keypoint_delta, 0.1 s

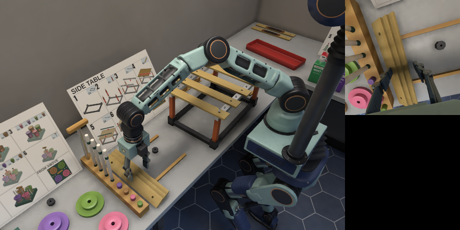R -133 842 622, 0 100 -1, 67 1 74, 70. Base. Camera 880, 0 67 74, 100 0 0

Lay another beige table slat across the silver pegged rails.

R504497505505502504499500497 B500500500
